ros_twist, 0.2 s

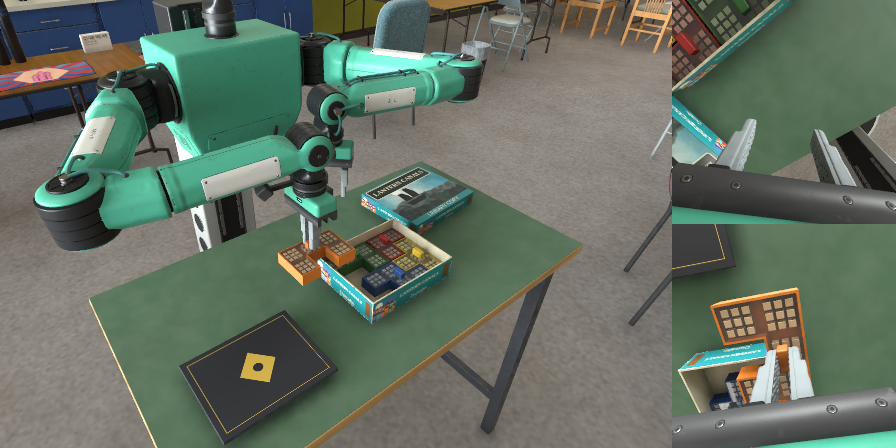R 507 -83 117, 0 0 -100, -100 1 0, 11. L 382 60 122, 0 0 -100, -73 -69 0, 60. Base. Camera 1099 -500 681, -63 51 -59, 63 78 0

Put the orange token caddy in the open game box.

right_twist: {linear: {x: 0.082, y: 0.049, z: 0.000}, angular: {x: 0.00, y: 0.02, z: 1.35}}
right_gripper: {position: 0.000}
left_twist: {linear: {x: 0.000, y: 0.000, z: 0.000}, angular: {x: 0.00, y: 0.00, z: 0.00}}
left_gripper: {position: 0.060}
cmd_vel: {linear: {x: 0.000, y: 0.000}, angular: {z: 0.00}}
